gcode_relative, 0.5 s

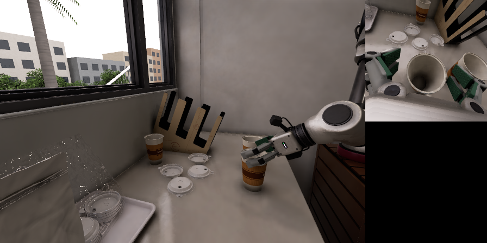R 744 317 127, 77 -30 -56, -36 -93 0, 111. Camera 764 889 375, 36 -90 -24, -93 -36 -4

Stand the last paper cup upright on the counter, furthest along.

G91 G1 X4.0 Y-1.3 Z35.5
